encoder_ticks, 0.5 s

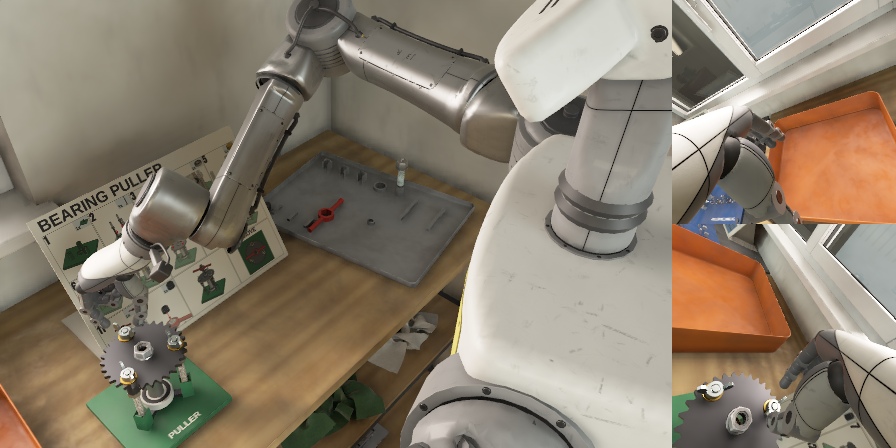R joints 91 42 -106 113 40 -47 89, 632 5 183, 0 0 -100, 88 47 0, 19, tips 15 26 134, 16 75 135, 7 47 80, -11 43 71. L joints 34 63 -12 127 53 -100 51, 596 375 341, 0 0 -100, -99 -11 0, 104, tips 9 10 133, 25 -112 135, 6 -113 135, -11 -113 131. Torso joints 782. Base. Camera 88 408 854, 33 -70 -63, -91 -42 0
3084,2527,839,3330,2501,1509,3058,19,15,26,134,16,75,135,7,47,80,-11,43,71,2440,2760,1911,3492,2656,915,2633,104,9,10,133,25,-112,135,6,-113,135,-11,-113,131,782,0,0,2048

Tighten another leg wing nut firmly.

3077,2540,837,3321,2496,1546,3026,19,14,26,134,16,75,136,7,47,80,-11,43,70,2441,2761,1911,3492,2656,915,2633,104,9,10,133,25,-112,135,6,-113,135,-11,-113,131,782,0,0,2048
